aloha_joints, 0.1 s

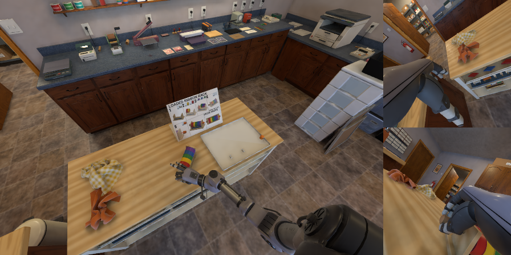R joints -6 11 80 102 -30 -96, 481 -185 70, 55 34 -76, 69 33 64, 19, tips 13 26 126, 21 59 125, 5 60 125, -20 145 97, -44 122 86. L joints -35 50 127 19 -50 37, 352 401 224, 0 0 -100, -100 0 0, 96, tips 15 12 123, 26 -105 124, 5 -106 125, -16 -106 122, -40 -102 103. Torso joints 599. Base. Head -42 52. Camera 216 -50 946, 46 -41 -79, -67 -74 0
[-0.603, 0.881, 2.209, 0.325, -0.873, 0.642, 1.00, 0.015, 0.012, 0.123, 0.026, -0.105, 0.124, 0.005, -0.106, 0.125, -0.016, -0.106, 0.122, -0.040, -0.102, 0.103, -0.103, 0.184, 1.403, 1.780, -0.516, -1.668, 0.19, 0.013, 0.026, 0.126, 0.021, 0.059, 0.125, 0.005, 0.060, 0.125, -0.020, 0.145, 0.097, -0.044, 0.122, 0.086, 0.599, 0.000, 0.000, 0.000, -0.733, 0.908]

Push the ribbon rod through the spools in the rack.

[-0.606, 0.885, 2.209, 0.324, -0.871, 0.647, 1.00, 0.015, 0.012, 0.123, 0.026, -0.105, 0.124, 0.005, -0.106, 0.125, -0.016, -0.106, 0.122, -0.040, -0.102, 0.103, -0.110, 0.173, 1.412, 1.766, -0.512, -1.664, 0.04, 0.015, 0.044, 0.122, 0.021, 0.051, 0.123, 0.005, 0.050, 0.121, -0.020, 0.146, 0.096, -0.044, 0.122, 0.085, 0.599, 0.000, 0.000, 0.000, -0.733, 0.908]
